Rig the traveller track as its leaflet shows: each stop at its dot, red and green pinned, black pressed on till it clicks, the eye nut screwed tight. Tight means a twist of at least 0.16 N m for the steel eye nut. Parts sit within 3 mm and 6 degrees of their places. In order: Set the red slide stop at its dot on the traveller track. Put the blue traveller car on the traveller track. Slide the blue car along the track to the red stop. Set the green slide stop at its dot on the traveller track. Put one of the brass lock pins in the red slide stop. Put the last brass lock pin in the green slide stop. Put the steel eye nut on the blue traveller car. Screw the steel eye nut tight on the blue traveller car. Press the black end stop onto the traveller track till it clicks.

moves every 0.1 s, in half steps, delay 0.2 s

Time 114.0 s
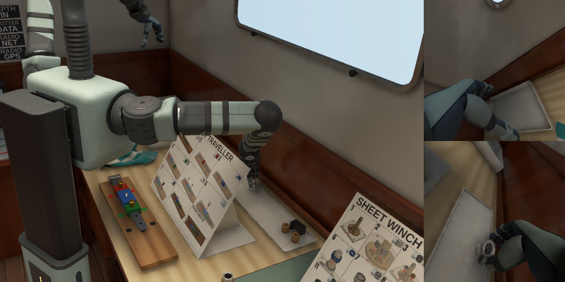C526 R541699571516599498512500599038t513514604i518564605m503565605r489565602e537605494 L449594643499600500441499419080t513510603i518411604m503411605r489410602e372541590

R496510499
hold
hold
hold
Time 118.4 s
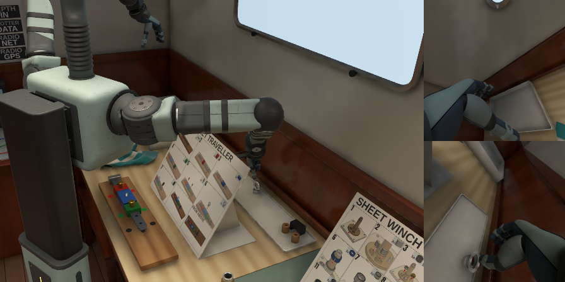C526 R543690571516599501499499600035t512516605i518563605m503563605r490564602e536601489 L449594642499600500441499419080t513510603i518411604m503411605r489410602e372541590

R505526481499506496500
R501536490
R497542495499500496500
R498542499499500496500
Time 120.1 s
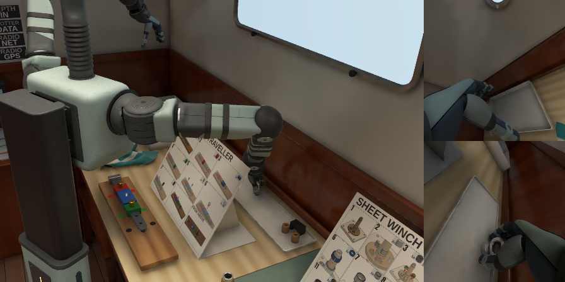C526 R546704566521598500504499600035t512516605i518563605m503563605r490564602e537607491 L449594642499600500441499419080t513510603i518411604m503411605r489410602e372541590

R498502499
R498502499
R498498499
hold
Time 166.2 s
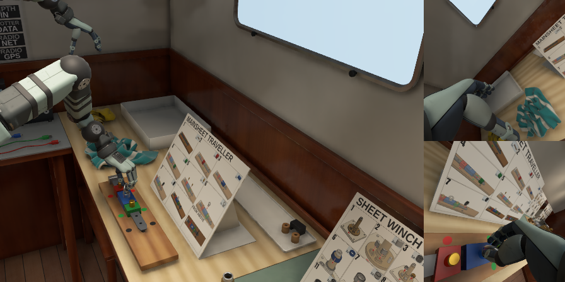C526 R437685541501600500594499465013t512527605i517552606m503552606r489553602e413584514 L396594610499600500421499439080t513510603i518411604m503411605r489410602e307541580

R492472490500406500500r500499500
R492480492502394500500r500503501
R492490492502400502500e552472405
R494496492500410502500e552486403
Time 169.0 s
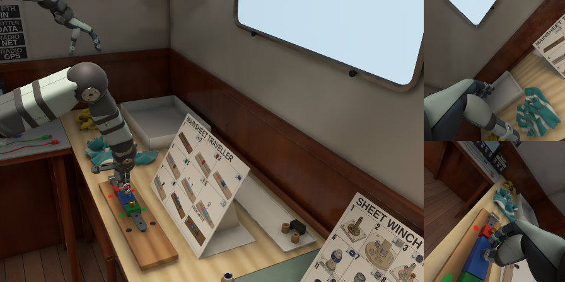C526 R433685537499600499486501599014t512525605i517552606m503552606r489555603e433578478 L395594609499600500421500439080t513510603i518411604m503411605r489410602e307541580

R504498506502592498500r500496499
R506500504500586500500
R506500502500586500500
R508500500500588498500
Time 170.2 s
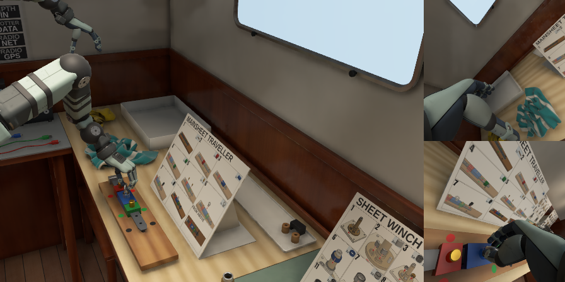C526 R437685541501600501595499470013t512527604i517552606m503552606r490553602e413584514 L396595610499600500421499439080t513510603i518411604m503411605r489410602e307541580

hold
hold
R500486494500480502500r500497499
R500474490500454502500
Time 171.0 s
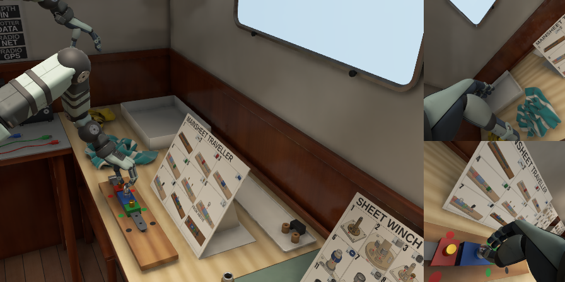C526 R437681540500600500600500497014t513526604i517552606m503552606r490550601e415577508 L395594610499600500421499439080t513510603i518411604m503411605r489410602e307541580

R494498494502412502500e544486411
R496498494502414500500e533488421
R494498492502414500500
R494498492500408502500
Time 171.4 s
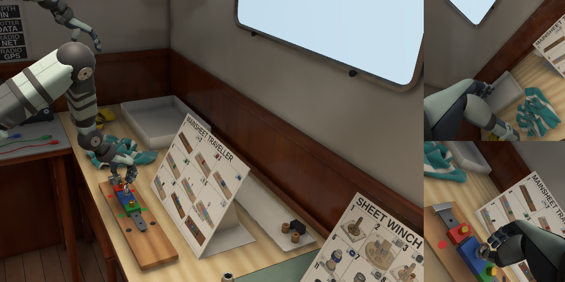C526 R435680539500600500577500563014t513526604i517552606m503552606r490552602e423570491 L396594610499600500421499439080t513510603i518411604m503411605r489410602e307541580

R498496490500398502500
R500498488502386502500
R502500488502380502500
R504500488502376500500
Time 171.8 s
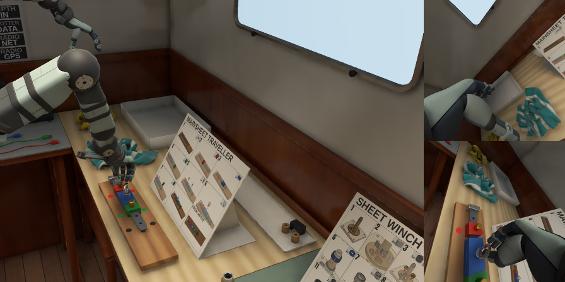C526 R434679537500600499521501598014t513526604i517552606m503552606r490552602e429571476 L395594609499600500421500439080t513510603i518411604m503411605r489410602e307542580

R504500490500378500500
R506500490500380500500
R506498492500380500500
R506502494498390500500
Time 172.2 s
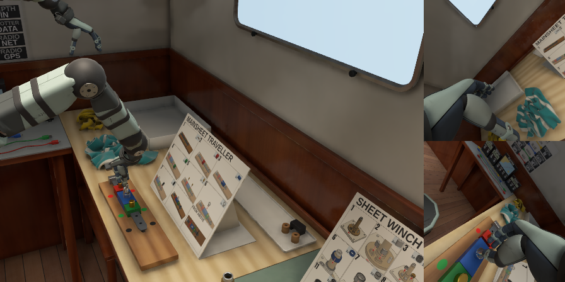C526 R435680535500600500437500578014t513526604i517552606m503552606r490552602e431577480 L396594609499600500421500439080t513510603i518411604m503411605r489410602e307542580

R504512496498420500500
R500520496498460500500
R496526496500504500500
R494524498500542500500
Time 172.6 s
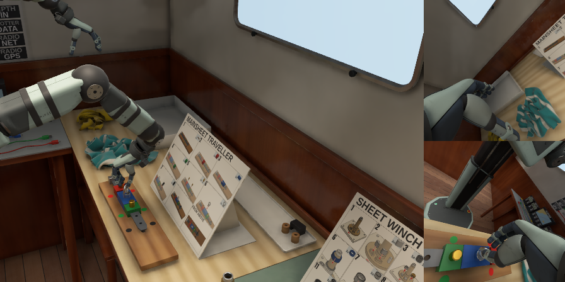C526 R437681534500600500401500514014t513526604i517552606m503552606r490552602e429585494 L396594610499600500421499439080t513510603i518411604m503411605r489410602e307541580

R492512500500572500500
R490500506500590500500
R490498508500596500500e517474436
R490498508502596500500e513476440
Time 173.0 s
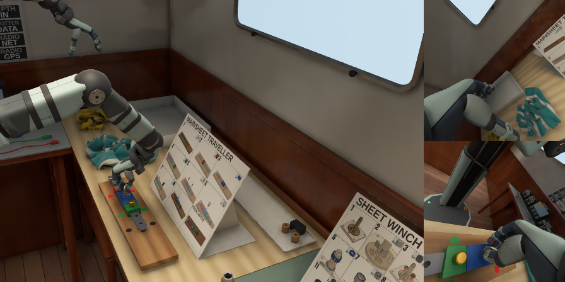C526 R436685534500600499407500536014t513526604i517552606m503552606r490552602e431586491 L396594610499600500421499439080t513510603i518411604m503411605r489410602e307541580

R492500508502596500500t500502500e507478452
R494500510500590500500e503484466
R496498508500570498500t500503500
R496498506500546498500r500498500
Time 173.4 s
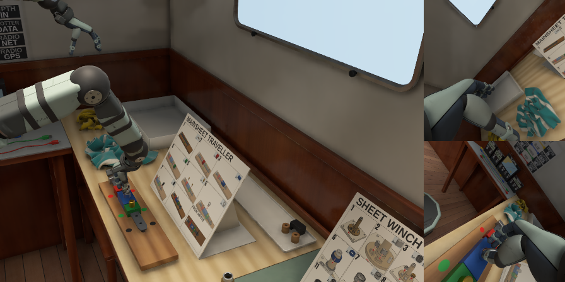C526 R435685536499600500445500583015t513524604i517552606m503552606r490554602e433580479 L396594609499600500421500439080t513510603i518411604m503411605r489410602e307541580

R498498502500522500500t500504500
R498500500500508500500
Rt500504499r500497499
Rt500504499
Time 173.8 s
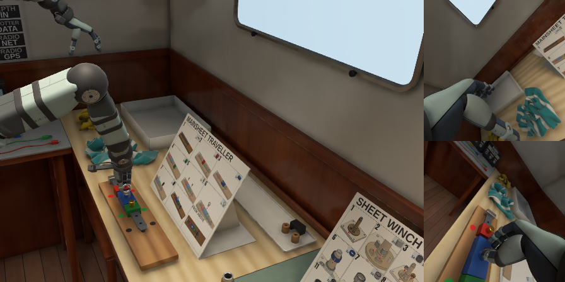C526 R434685537499600500487500599015t513525605i517552606m503552606r490554603e433578476 L396594609499600500421499439080t513510603i518411604m503411605r489410602e307541580

hold
Rt500504499
Rt500505499i500499500m500499500
R502498500502486500500t500502500i500495500m500495500r500499500
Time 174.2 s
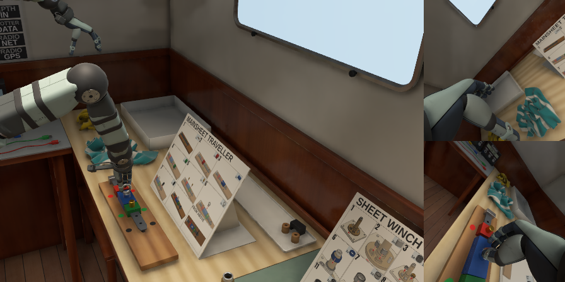C526 R434685537499600500488500599014t513526605i517552606m503552606r489553602e433578476 L396594609499600500421499439080t513510603i518411604m503411605r489410602e307541580

R508498498502464498500i500494500m500494500
R508498498502458498500i500494500m500494500
R504498498500468500500i500494500m500494500
R500498496500482500500t500510497i500494498m500497499r500498499
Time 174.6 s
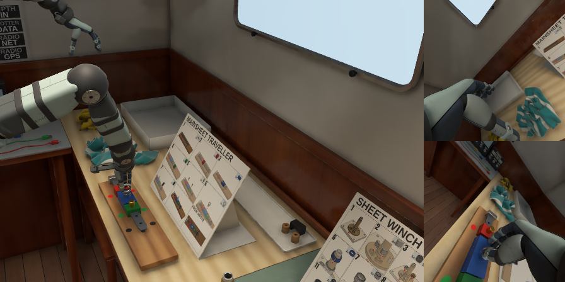C526 R435685537500600501476499597010t513527605i517549606m503548606r489553602e433579477 L396594609499600500421500439080t513510603i518411604m503411605r489410602e307541580

Rt502525489i499486493m501494496r500497499
Rt505536480i498480488m501491494r501495498
Rt506536479i498478487m501491494
Rt506530484i498479489m500493496
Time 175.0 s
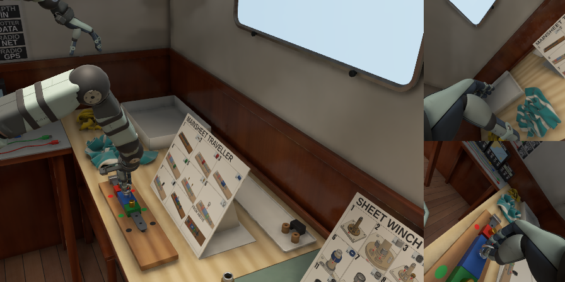C526 R435685537500600501461499592002t512531604i518545606m503544605r489551602e433580478 L396594610499600500421499439080t513510603i518411604m503411605r489410602e307541580

R496496500500504500500t505522489i498482491m500495497r500498500
R494496500500512500500t506522489m500496498
R496494500500520500500
R496496502500528500500r500497499
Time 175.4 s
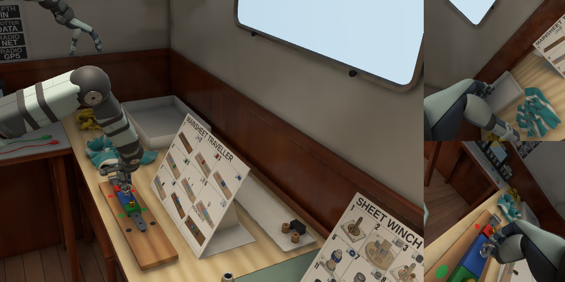C526 R435686537500600501462499593000t511534603i518545605m503542604r490550601e434580478 L396594610499600500421499439080t513510603i518411604m503411605r489410602e307541580

R496496502500532498500t507526486i498480490m500494497r500496499
R496496502500534498500t508529483i498478488m500493496r500495498
R496496502500534500500t508532480i498477486m500492495
R496496502500534500500m500493496
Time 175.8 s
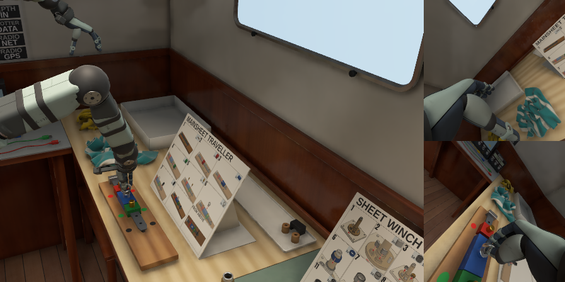C526 R435686537500600501480499598000t511534603i518545605m504542604r490549602e433579476 L396594609499600500421499439080t513510603i518411604m503411605r489410602e307541580

R496496502500532500500t509533480i498476487m501492496
R496494502500534500500
R496494500498534500500
R496494502498534500500
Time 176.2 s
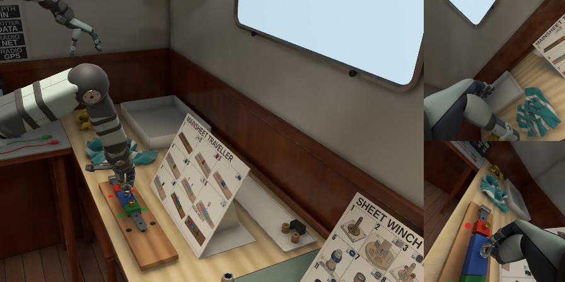C526 R435686538500600501504499600000t511534603i517544605m503541604r489549601e433578476 L396594609499600500421499439080t513510603i518411604m503411605r489410602e307541580

R494492504500532500500i498477487m498491495r501495498
R494492502500532498500t506529481m497490494r500499500
R494492504500534498500
R496492504500534500500
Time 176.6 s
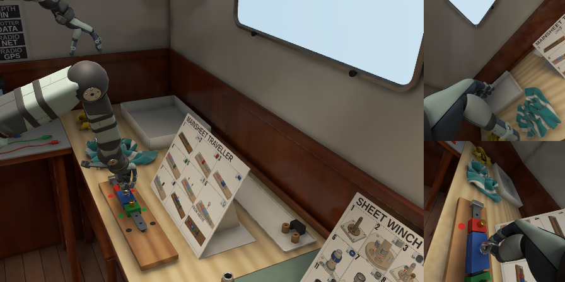C526 R436686538500600501528499596000t513537602i518543605m507543605r490545600e432577478 L396594609499600500421499439080t513510603i518411604m503411605r489410602e307541580

R496492504500534500500
R498490504500534500500e488496526
R498490504502526498500
R498490504502514498500
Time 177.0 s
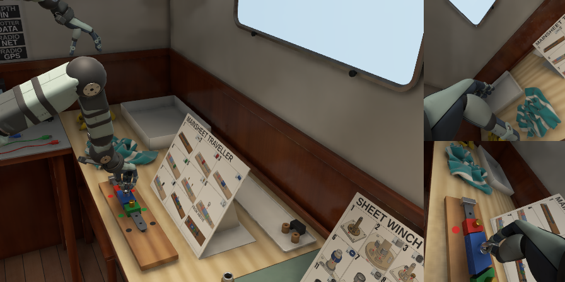C526 R435686539500600500550500586000t512537602i517542605m507544605r490545600e430576483 L396594609499600500421499439080t513510603i518411604m503411605r489410602e307541580

Rt510530481m497488493r500499500
hold
hold
R502490500500504500500
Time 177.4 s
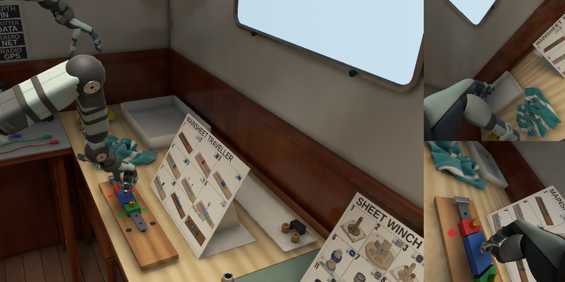C526 R435686539501600501560499580000t511537602i517542605m507544605r490545600e429576486 L396594609499600500421499439080t513510603i518411604m503411605r489410602e307541580

R502490498500510500500
R502490498500514498500
R502490498498512498500
R502490498498508498500
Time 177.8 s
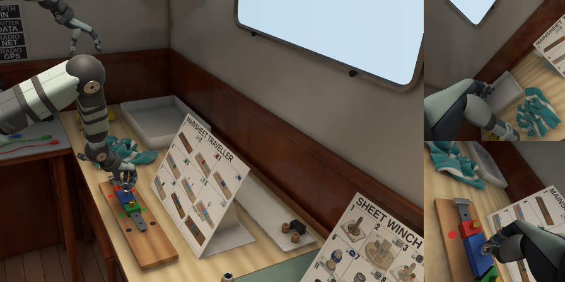C526 R435686539500600501562499579000t509537602i517543605m503543605r489543600e429576486 L396594610499600500421499439080t513510603i518411604m503411605r489410602e307541580

R504490498500508498500t513531481i499476486m501488493r501500500
R504490498500508498500
R502490498500508498500
R502490498
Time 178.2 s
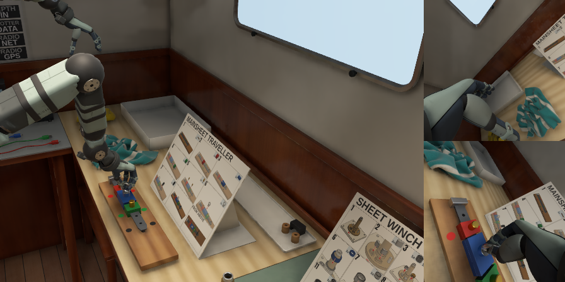C526 R435686540500600501566499575000t509537603i517543605m503543605r489543600e428576488 L396594610499600500421499439080t513510603i518411604m503411605r489410602e307541580

hold
Rt513531480i499478486
hold
R498498498500500500500
hold
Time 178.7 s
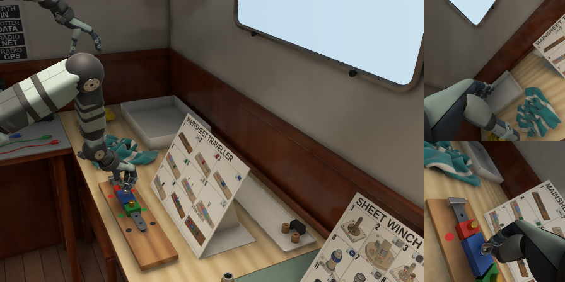C526 R435686540501600501568499573000t510537603i517542605m504543605r490543600e428576489 L396594610499600500421499439080t513510603i518411604m503411605r489410602e307541580

hold
Rt514530481i499478487m500487492
hold
R498496498498498500500t509518492i499487494m500493496
R498492498498486500500t501502500i500499500m500499500
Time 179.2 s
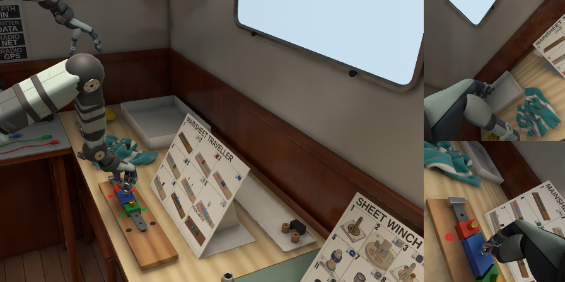C526 R435686540501600501568498574000t510537603i517542605m504543605r490543600e428576489 L396594610499600500421499439080t513510603i518411604m503411605r489410602e307541580

R500492498500478500500t499500500i499500500m500501500
R500492498500474500500t499500499i499500499r500501500
R498494498500476500500t500500499i499500499m500501499r500502500
R498494498500480500500t500499499r500503500
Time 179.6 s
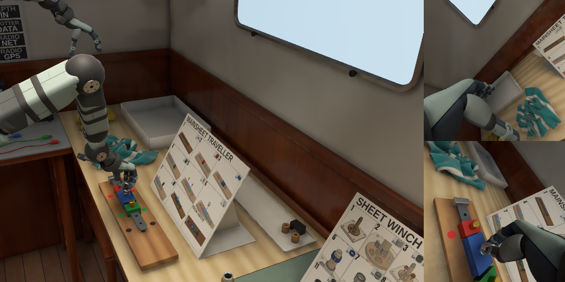C526 R435686539501600501559499581000t510535603i517545606m505544606r490543600e429576486 L396594610499600500421499439080t513510603i518411604m503411605r489410602e307541580

R496494498500486500500t500496500i499502499m500504499r500506501
R496494498500492500500t501491501i500507499m500510499r500511502
R496494498500496500500t502489502i501510499m499513499r499518503
Ri501510499m499511499r500518503
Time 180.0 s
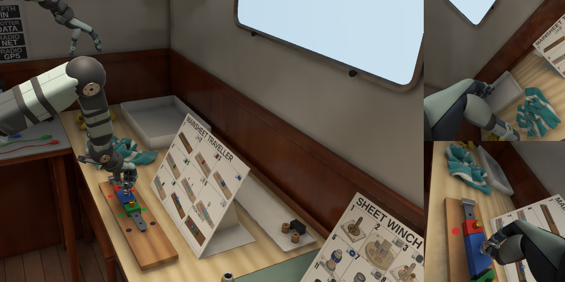C526 R435686539500600501547499588003t510533603i517549605m505548605r490545599e430576483 L396594609499600500421499439080t513510603i518411604m503411605r489410602e307541580

Rt501495501i501506500m498507499r500517502
Ri500501500m498501500r500504501
Ri500498501m499497501r500496500
Rt501505500i500500501m500499501r500496500
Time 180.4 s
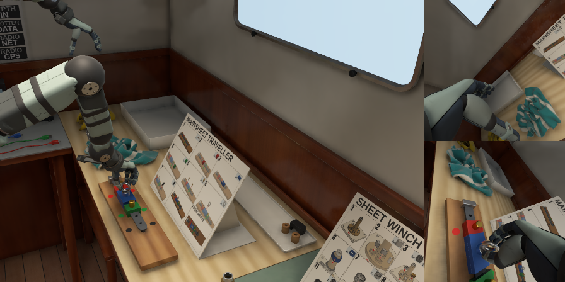C526 R435685539500600501546499589023t512524604i518558604m504560604r490564602e430576482 L396594610499600500421500439080t513510603i518411604m503411605r489410602e307541580

Ri500497501m500496501r500495500
R498500498i500495500m500494500r500493500
Rt500504500i500494500m500490500r500490500
Ri500494500m500500499r500495500
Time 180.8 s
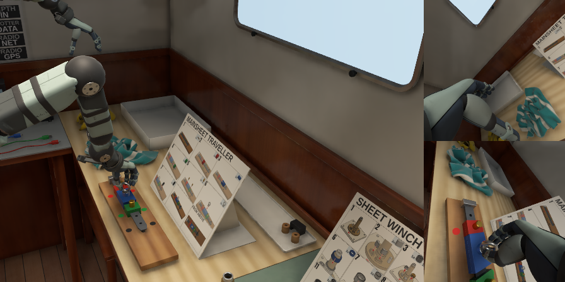C526 R435685539500600501546499589017t513527604i518557606m503558606r490559602e430576482 L396594609499600500421499439080t513510603i518411604m503411605r489410602e307541580

Rt500501499i500498499m500499499r500495500
Rt501511495i500493497m500497498r500496500
Rt503523489i499486494m500491497
Rt504530484i499483493m501489496r501495498
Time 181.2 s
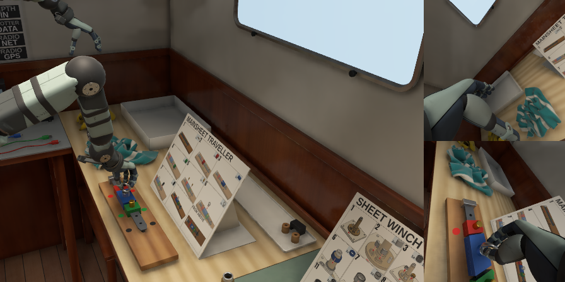C526 R435685539500600500546499589009t513530604i518550605m503554605r489552602e430576482 L396594610499600500421499439080t513510603i518411604m503411605r489410602e307541580

Rt505529483i499484492m501489495r501492497
Rt505529483i500484492m500489496
Rt506525485i500485493
R496494496t506523487i498487494m499491497
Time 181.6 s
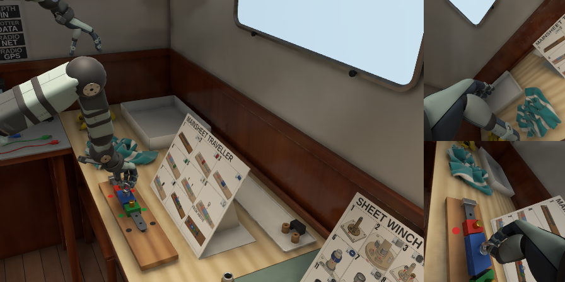C526 R435686539501600500546499589000t512537602i518545603m505550604r489550602e431576482 L396594610499600500421499439080t513510603i518411604m503411605r489410602e307541580

Rt506520489i500489495m500493497
R498496494t506517492i502492497m500494498
R498496496t506515493i503494498r501494498
Rt505513494m499495498
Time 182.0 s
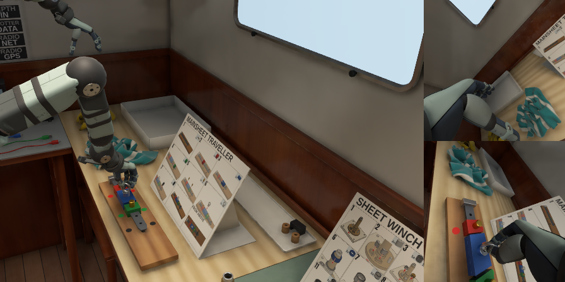C526 R435686539501600501546499589000t511537602i515544603m504550604r489550602e431576482 L396594610499600500421499439080t513510603i518411604m503411605r489410602e307541580

Rt505511495i501495498m499496499r501495498
Rt505510496i500496498
Rt505509497m500496499
Rt504509497i500497499
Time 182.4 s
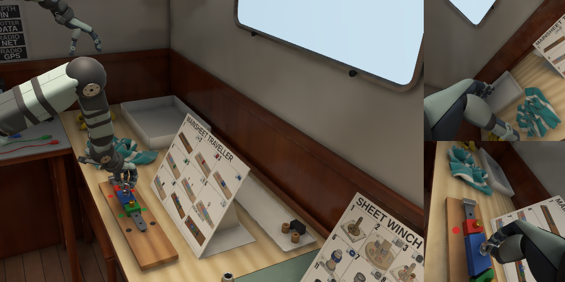C526 R435686539500600501546499589000t512536602i517545604m504551605r489549602e431576481 L396594610499600500421499439080t513510603i518411604m503411605r489410602e307541580

Rt502505498i500498499m500497499r500498499
Rt500501500i501500500m500499500r499500500
R496496498t499500500i500501500m500501500r500501500
Rt500499500
R496494498i500501500m500501500r501502500
Rt501499500m500501500r500502500
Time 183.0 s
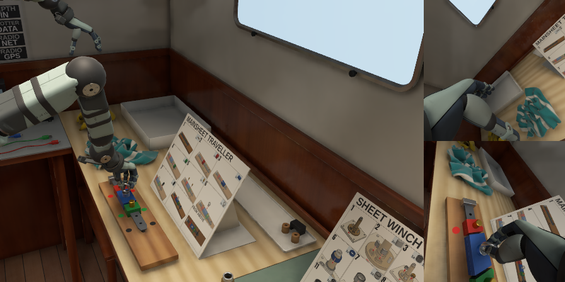C526 R435685539500600501546499589003t512534603i518547604m504551605r489549602e431576481 L396594609499600500421499439080t513510603i518411604m503411605r489410602e307541580

R498494500500500498500t501496499i500504499m500505499r500505500
R498494500t501488500i500510500m499509499r500509500
R498484500t501481500i499516500m499512499r500510500
R498466498t500482501i500515501m500512500r500510500
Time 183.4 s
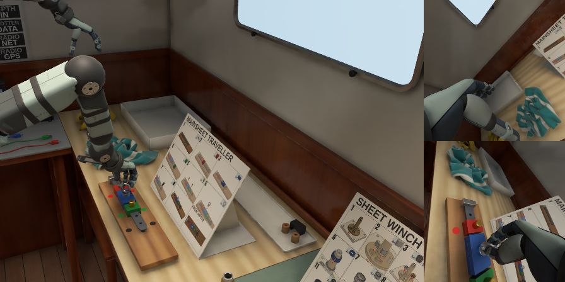C526 R435685539501600500546499589007t512532603i518549604m504554605r489552602e430575482 L396594609499600500421499439080t513510603i518411604m503411605r489410602e307541580

R506448492498496498500t500486501i500512501m500511501r500511500
R518432476498490496500t500489501i500510501m500510501r500512500
R533426455498482494500t500491501i500508501m500509501r500510500
R547428437498472494500m500505500
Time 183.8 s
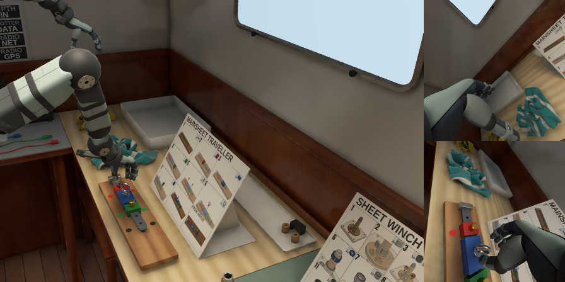C526 R435678538502600500545499589041t512513604i518566605m503568605r489565603e428570479 L396594610499600500421499439080t513510603i518411604m503411605r489410602e307541580

R559434423498466494500i500503500m500501500
R564440415498464494500
R562442413498462492500e480492402
R558442417498462492500
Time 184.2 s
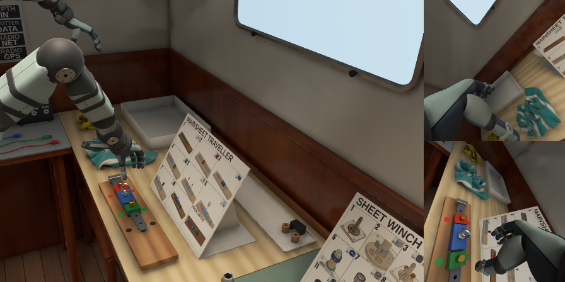C526 R445663526506600499528499596058t512504605i518574606m503576606r489574603e425561460 L395594609499600500421499439080t513510603i518411604m503411605r489410602e307541580

R556442417498462492500
R554444415500462492500
R554446413500462492500
R556446413500462494500
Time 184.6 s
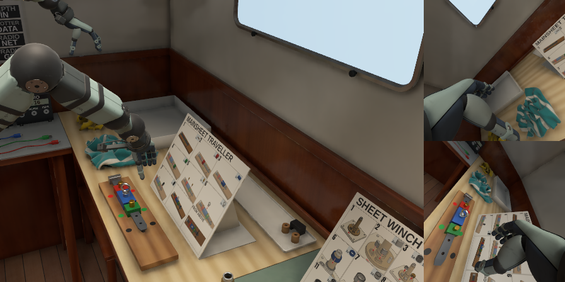C526 R457653511511599501504499600058t512504605i518575606m503575606r489575603e420559441 L396594609499600500421499439080t513510603i518411604m503411605r489410602e307541580

R558442415500464494500
R559442417500464494500
R553448427502466494500
R539458443502474496500
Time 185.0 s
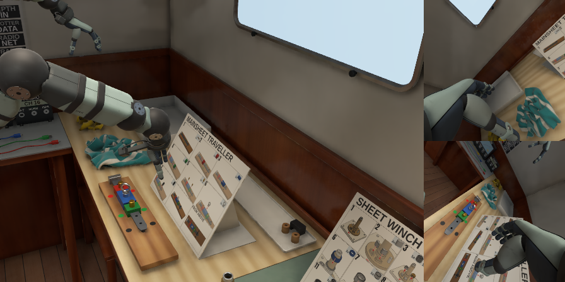C526 R472640490516598506473499596058t512504605i518575606m503575606r489575603e417560434 L396594609499600500421500439080t513510603i518411604m503411605r489410602e307541580

R523470462500484496500
R508486484498492498500
R498496498
R496496502500500500500
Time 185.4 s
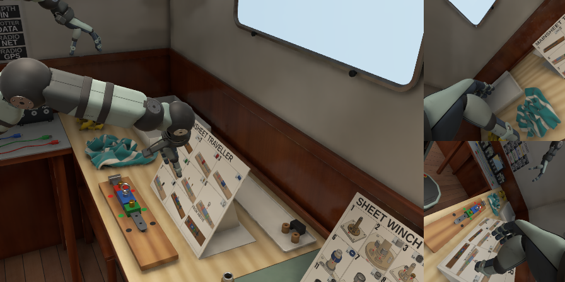C526 R481631478518598511456499590058t512504605i518575606m503575606r489575603e419563432 L396594609499600500421499439080t513510603i518411604m503411605r489410602e307541580

hold
B502499500
B507496501
B514491503
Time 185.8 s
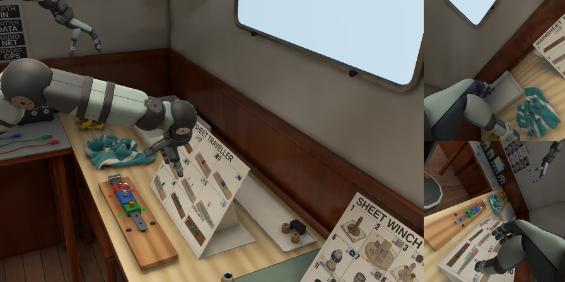C526 R481630477518598510454499589058t512504605i518575606m503575606r489575603e420564433 L396594609499600500421499439080t513510603i518411604m503411605r489410602e307541580

R502502502 B523486506
B531482508
B538478509
B544474509
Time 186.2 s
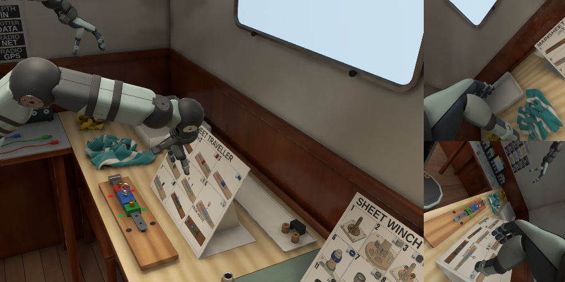C526 R487630479519598511453499588058t512504605i518575606m503575606r489575603e427564434 L400594611500600500421500438080t513510603i518411604m503411605r489410602e313542581

B549471511
B552470512
B555468512
B556467512
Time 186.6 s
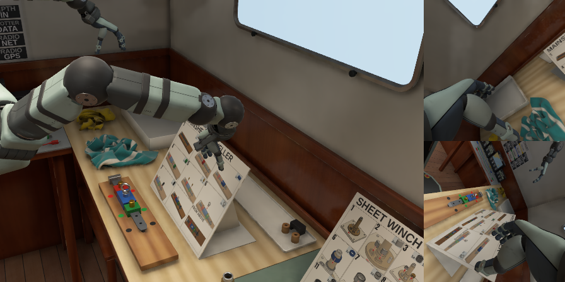C526 R509631486518598511451499587058t512504605i518575606m503575606r489575603e449564440 L419594616499600500423499436080t513510603i518411604m503411605r489410602e331542583

B555468513
B554469513
B551470511
B546473510
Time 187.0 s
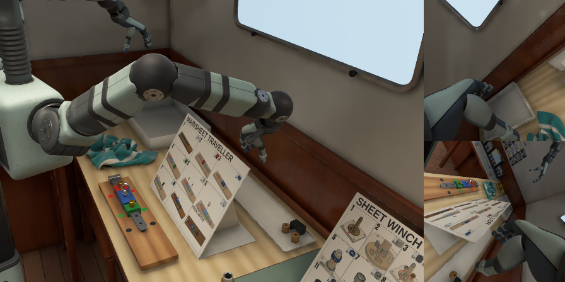C526 R536631497517598512448499585058t512504605i518575606m503575606r489575603e478564448 L441594622499600500426499433080t513510603i518411604m503411605r489410602e355541587

B541476509
B535480508
B528483506
B520488505
